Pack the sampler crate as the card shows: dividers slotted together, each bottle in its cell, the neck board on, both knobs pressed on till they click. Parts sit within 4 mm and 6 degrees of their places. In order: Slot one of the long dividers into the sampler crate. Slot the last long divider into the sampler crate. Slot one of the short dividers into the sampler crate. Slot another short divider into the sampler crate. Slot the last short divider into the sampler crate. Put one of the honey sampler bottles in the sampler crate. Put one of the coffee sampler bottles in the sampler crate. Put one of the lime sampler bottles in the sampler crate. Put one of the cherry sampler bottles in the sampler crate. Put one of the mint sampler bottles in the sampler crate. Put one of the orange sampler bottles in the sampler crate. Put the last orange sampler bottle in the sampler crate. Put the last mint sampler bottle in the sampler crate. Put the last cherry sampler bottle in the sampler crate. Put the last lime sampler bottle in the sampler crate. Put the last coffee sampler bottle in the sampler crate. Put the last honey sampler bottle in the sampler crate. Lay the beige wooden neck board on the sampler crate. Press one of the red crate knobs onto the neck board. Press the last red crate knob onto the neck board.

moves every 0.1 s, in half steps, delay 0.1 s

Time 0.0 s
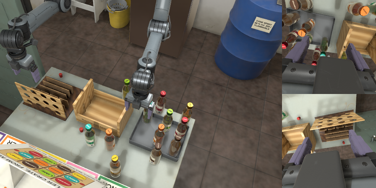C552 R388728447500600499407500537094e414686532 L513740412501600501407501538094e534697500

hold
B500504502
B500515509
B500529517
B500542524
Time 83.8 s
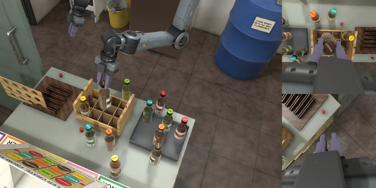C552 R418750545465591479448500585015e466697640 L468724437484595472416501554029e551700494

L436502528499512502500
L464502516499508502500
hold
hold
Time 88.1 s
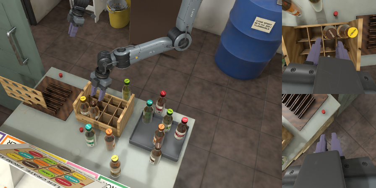C552 R418750545465591478447500585015e466697640 L464762449480594473421501561043e561701492

L574496568
L573498570
L571500569
L571498566
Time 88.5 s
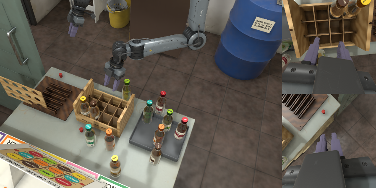C552 R418750545465591479447500585015e466697640 L482761466480594473421501561046e585702498

L569498565
L561500556
L547500541
L524500522
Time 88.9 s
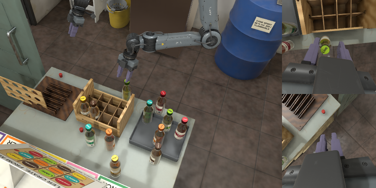C552 R418750545465591479447500585015e466697640 L495761478480594473420501561046e596699495

hold
hold
L500500500
L502504501
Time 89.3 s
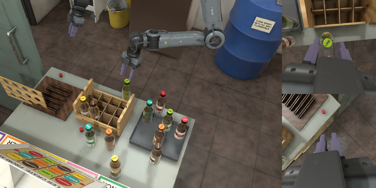C552 R418750545465591479447500585015e466697640 L498761481480594473420501561046e599697494

L500522500e497498488
L500542497e492498484
L500546497e491500491
L499544502e490502497
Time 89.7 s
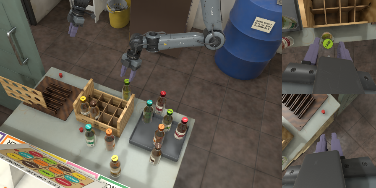C552 R418750545465591479447500585015e466697640 L498766481481594473420501561046e598697492

L502540501e491502499
L503534500e493502500
L500520500e496502499
Le497502500
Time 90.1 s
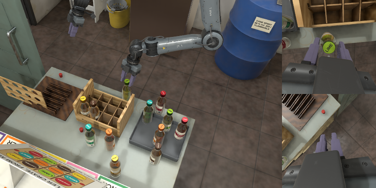C552 R418750545465591479447500585015e466697640 L499775481481594473420501561046e596697491

L500500500
L502500501500500500472
hold
hold
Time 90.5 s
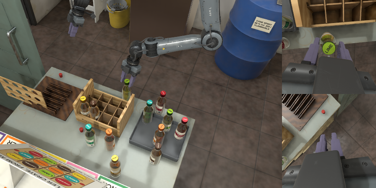C552 R418750545465591479447500585015e466697640 L499775481481594473420501561046e596697491

hold
hold
hold
hold
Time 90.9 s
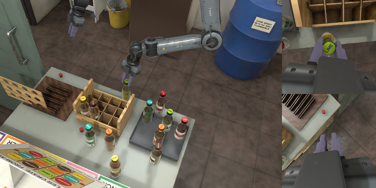C552 R418750545465591479447500585015e466697640 L499775481480594473420501561030e596697491

hold
L500496500
L501474498
L498446499500498500500
L498424496499494502500
